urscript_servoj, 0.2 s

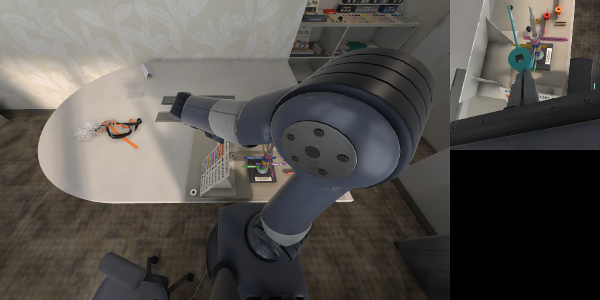R joints -44 16 99 -37 84 -58, 376 123 379, 25 -59 -77, -92 -39 0, 2. Torso joints 545. Base. Head 0 56. Camera 11 154 818, 56 0 -83, 0 -100 0
servoj([-0.7719, 0.2736, 1.7250, -0.6419, 1.4618, -1.0186])
rq_move(251)
set_torso([0.545])
set_base([0.000, 0.000, 0.0000])
set_head([-0.0015, 0.9790])

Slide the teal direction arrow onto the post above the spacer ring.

servoj([-0.6462, 0.2718, 1.7287, -0.6377, 1.4685, -1.0075])
rq_move(255)
